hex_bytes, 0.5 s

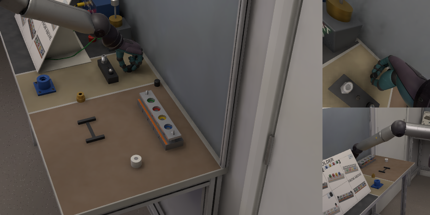R -99 1004 1430, 0 100 0, 84 0 54, 12, tips 15 33 124, 24 61 125, 6 59 125, -10 40 65, -21 40 58. Base. Camera 1021, 1 64 77, 100 -1 0

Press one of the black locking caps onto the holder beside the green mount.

8027F05DC800800800FFF7F780B7FF7F97EA7FA7F47E77FF8017FE7CF80A80E7E9800800800
